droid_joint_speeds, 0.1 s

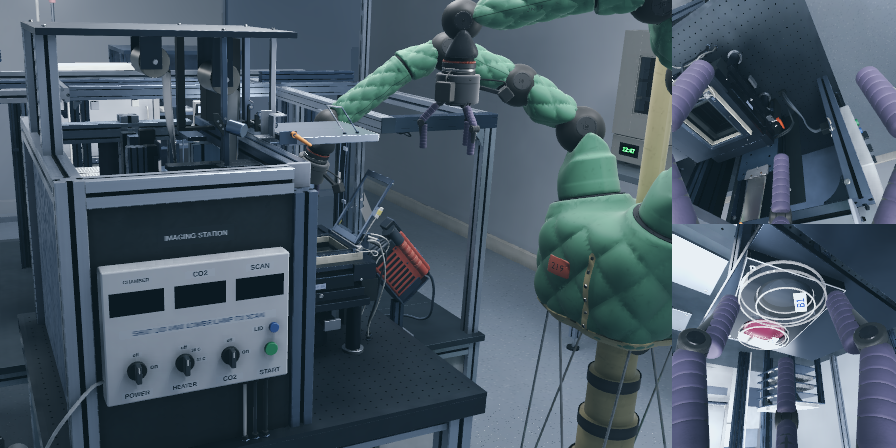R joints 28 46 -1 75 -45 36 23, 633 -554 266, 23 -30 -93, 39 90 -19, 68. L joints -25 31 3 81 -19 75 32, 543 17 517, 0 0 -100, 0 100 0, 102. Torso joints 355. Camera 1390 1249 780, -42 -86 -27, -90 43 3

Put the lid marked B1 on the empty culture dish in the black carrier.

[0.03, 0.17, -0.07, -0.25, 0.14, 0.09, -0.20, 0.45, 0.00, 0.00, 0.00, 0.00, 0.00, 0.00, 0.00, 0.00, 0.000]
